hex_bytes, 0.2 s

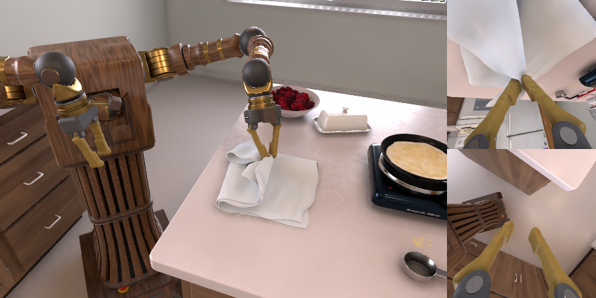R -284 454 609, 21 98 -1, -8 0 -100, 30. L 122 504 686, 17 88 -44, 93 -1 36, 2. Camera 1514, 1 58 81, 100 -1 0

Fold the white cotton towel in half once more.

800800800800800800B2980C7F88087247A9682FFF
